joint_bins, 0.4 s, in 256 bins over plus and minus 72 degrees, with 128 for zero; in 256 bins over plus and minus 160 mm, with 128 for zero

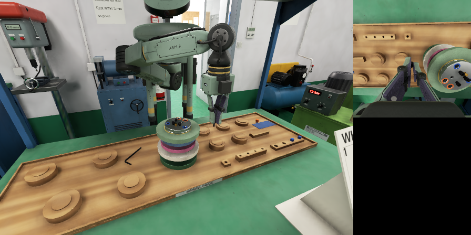R joints 36 113 -77 95 115 -100 47, 699 136 167, 1 1 -100, 28 -96 0, 4. Torso joints 616. Base. Camera 1175 -23 418, -89 6 -45, 7 100 -1

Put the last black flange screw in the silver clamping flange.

148 128 137 129 129 120 113 3 129 128 128 128
